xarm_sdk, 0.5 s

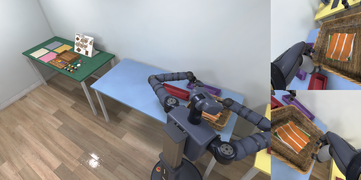R 470 45 210, -1 0 -100, 90 44 -1, 15, tips 15 26 124, 15 67 126, 7 44 74, -10 40 66, -22 39 60. L 487 312 209, 0 0 -100, -88 48 0, 28, tips 15 -17 125, 15 -77 126, 6 -44 75, -10 -40 66, -22 -39 60. Base. Camera -512 -366 1336, 33 65 -69, 84 -54 -10
right.set_servo_cartesian([470.1, 44.6, 209.7, -179.7, -0.3, 115.8])
right.set_gripper_position(131)
right.move_thumb(15.1, 25.9, 124.5)
right.move_index(15.3, 67.4, 125.6)
right.move_middle(6.6, 44.1, 73.7)
right.move_ring(-10.2, 40.5, 65.8)
right.move_little(-21.7, 38.8, 59.6)
left.set_servo_cartesian([487.0, 311.6, 208.9, 179.7, 0.1, -118.8])
left.set_gripper_position(252)
left.move_thumb(15.1, -16.9, 124.6)
left.move_index(15.2, -77.0, 125.6)
left.move_middle(6.5, -43.7, 74.6)
left.move_ring(-10.1, -40.0, 65.9)
left.move_little(-21.5, -38.8, 59.8)
base.move(0.0, 0.0, 0.0)

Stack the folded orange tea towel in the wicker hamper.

right.set_servo_cartesian([466.4, -9.4, 245.3, -179.8, -0.4, 108.3])
right.set_gripper_position(627)
right.move_thumb(15.1, -11.3, 123.8)
right.move_index(15.2, 106.0, 124.2)
right.move_middle(6.5, 44.2, 73.7)
right.move_ring(-10.1, 40.0, 66.1)
right.move_little(-21.4, 38.8, 59.7)
left.set_servo_cartesian([453.0, 326.9, 245.3, 179.8, 0.2, -109.4])
left.set_gripper_position(628)
left.move_thumb(15.0, 11.9, 122.7)
left.move_index(15.1, -105.6, 124.1)
left.move_middle(6.5, -43.8, 74.6)
left.move_ring(-10.1, -40.0, 66.0)
left.move_little(-21.3, -38.9, 59.9)
